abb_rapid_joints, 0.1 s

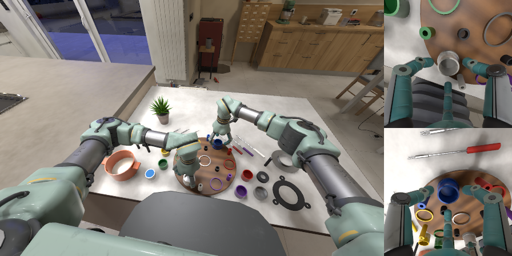R joints 75 12 -89 64 -133 98 14, 585 -61 75, 0 0 -100, -99 -15 0, 64, tips 0 -40 147, 35 20 147, -35 20 147. L joints 67 26 -91 121 -150 112 26, 359 68 76, 0 0 -100, 84 -55 0, 65, tips 0 41 146, 35 -20 146, -35 -20 146. Torso joints 431. Base. Camera 106 13 666, 68 11 -73, 16 -99 0
T_ROB_R: MoveAbsJ [74.7,11.9,-88.6,64.1,-133.0,98.2,14.2], vmax, fine, tool0;
T_ROB_R: g_MoveTo 64.2;
T_ROB_R: Set_thumb [0.0,-39.9,146.8];
T_ROB_R: Set_index [34.9,20.2,146.9];
T_ROB_R: Set_middle [-34.7,19.9,146.9];
T_ROB_L: MoveAbsJ [66.8,25.5,-91.4,121.5,-150.4,111.5,26.4], vmax, fine, tool0;
T_ROB_L: g_MoveTo 64.7;
T_ROB_L: Set_thumb [0.0,40.7,146.3];
T_ROB_L: Set_index [34.7,-20.1,146.0];
T_ROB_L: Set_middle [-34.9,-20.0,146.2];
Set_torso [430.6];
Set_base [0.0,0.0,0.0];

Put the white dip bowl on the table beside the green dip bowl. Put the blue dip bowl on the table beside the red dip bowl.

T_ROB_R: MoveAbsJ [72.6,11.3,-88.8,62.1,-133.4,95.9,14.2], vmax, fine, tool0;
T_ROB_R: g_MoveTo 44.8;
T_ROB_R: Set_thumb [0.0,-27.9,146.8];
T_ROB_R: Set_index [23.9,14.3,146.9];
T_ROB_R: Set_middle [-23.7,13.9,146.9];
T_ROB_L: MoveAbsJ [64.6,25.3,-92.6,119.5,-152.2,109.4,26.3], vmax, fine, tool0;
T_ROB_L: g_MoveTo 46.3;
T_ROB_L: Set_thumb [0.0,28.7,146.3];
T_ROB_L: Set_index [24.7,-14.1,146.0];
T_ROB_L: Set_middle [-24.9,-14.0,146.2];
Set_base [0.1,0.1,0.0];
